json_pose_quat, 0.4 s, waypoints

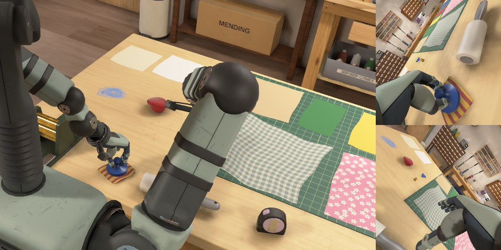R 545 -138 208, 0 0 -100, 100 0 0, 81, tips 13 -10 103, 18 89 104, 3 90 105, -11 90 102. L 500 102 35, 0 0 -100, -93 38 0, 13, tips 12 -23 104, 20 -48 105, 6 -51 105, -8 -37 47. Camera -358 -437 967, 73 29 -61, 43 -90 9
{"right": {"position": [0.545, -0.138, 0.208], "rotation": [0.000, -0.707, -0.707, 0.001], "gripper": 0.081, "thumb": [0.013, -0.010, 0.103], "index": [0.018, 0.089, 0.104], "middle": [0.003, 0.090, 0.105], "ring": [-0.011, 0.090, 0.102]}, "left": {"position": [0.500, 0.102, 0.035], "rotation": [0.002, 0.558, -0.830, 0.001], "gripper": 0.013, "thumb": [0.012, -0.023, 0.104], "index": [0.020, -0.048, 0.105], "middle": [0.006, -0.051, 0.105], "ring": [-0.008, -0.037, 0.047]}}

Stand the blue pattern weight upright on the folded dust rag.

{"left": {"rotation": [0.002, 0.558, -0.830, 0.000], "gripper": 0.017, "thumb": [0.011, -0.021, 0.104], "index": [0.020, -0.049, 0.105], "middle": [0.006, -0.053, 0.105]}}
